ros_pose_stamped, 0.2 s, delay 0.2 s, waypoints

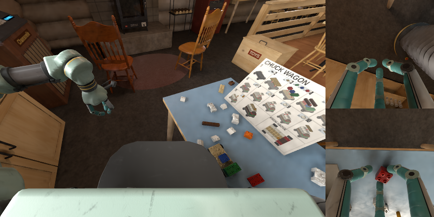R 215 -798 740, 0 0 -100, -99 11 0, 41, tips 0 -28 147, 24 14 147, -25 15 147. L 420 278 861, 0 0 -100, -23 -97 0, 16, tips 0 16 146, 14 -8 146, -13 -8 147. Base. Head 0 52. Camera 99 -2 1287, 62 0 -79, 0 -100 0
right_pose: {position: {x: 0.2155, y: -0.7984, z: 0.7404}, orientation: {x: 0.666, y: -0.746, z: -0.002, w: 0.000}}
right_gripper: {position: 0.0406}
right_thumb: {thumb_x: 0.0000, thumb_y: -0.0278, thumb_z: 0.1468}
right_index: {index_x: 0.0241, index_y: 0.0144, index_z: 0.1470}
right_middle: {middle_x: -0.0249, middle_y: 0.0148, middle_z: 0.1466}
left_pose: {position: {x: 0.4199, y: 0.2781, z: 0.8613}, orientation: {x: -0.993, y: 0.115, z: 0.002, w: 0.000}}
left_gripper: {position: 0.0157}
left_thumb: {thumb_x: 0.0000, thumb_y: 0.0157, thumb_z: 0.1465}
left_index: {index_x: 0.0139, index_y: -0.0083, index_z: 0.1463}
left_middle: {middle_x: -0.0133, middle_y: -0.0082, middle_z: 0.1468}
base: {forward: 0.0000, left: 0.0000, turn_left: 0.000}
head: {pan: -0.001, tilt: 0.901}

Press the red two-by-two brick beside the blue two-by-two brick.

right_pose: {position: {x: 0.2156, y: -0.7985, z: 0.7415}, orientation: {x: 0.665, y: -0.746, z: -0.002, w: 0.000}}
right_gripper: {position: 0.0033}
right_thumb: {thumb_x: 0.0000, thumb_y: -0.0104, thumb_z: 0.1395}
right_index: {index_x: 0.0030, index_y: 0.0020, index_z: 0.1364}
right_middle: {middle_x: -0.0040, middle_y: 0.0026, middle_z: 0.1370}
left_pose: {position: {x: 0.4198, y: 0.2781, z: 0.8613}, orientation: {x: -0.993, y: 0.114, z: 0.003, w: 0.000}}
left_gripper: {position: 0.0159}
left_thumb: {thumb_x: 0.0000, thumb_y: 0.0162, thumb_z: 0.1463}
left_index: {index_x: 0.0139, index_y: -0.0084, index_z: 0.1462}
left_middle: {middle_x: -0.0132, middle_y: -0.0082, middle_z: 0.1468}
head: {pan: 0.002, tilt: 0.900}
